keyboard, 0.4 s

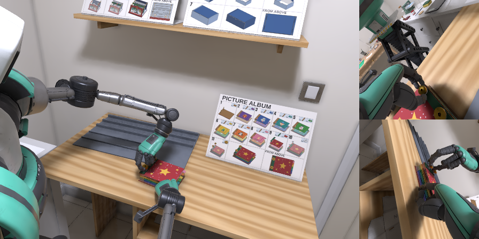R 11 679 672, 27 90 35, -43 -22 87, 0, tips 33 78 94, 29 110 121, 6 40 64, -10 37 59, -22 37 54. L -86 612 790, -3 100 -2, 68 3 73, 20, tips 15 -29 125, 25 -65 126, 6 -64 126, -10 -43 56, -22 -42 51. Base. Camera 679, 3 45 89, 100 -8 0

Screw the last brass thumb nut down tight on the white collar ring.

L> z11 thumb 0 5 0 index -1 -4 0 middle 0 -5 0 ring 0 3 6 little 0 1 4
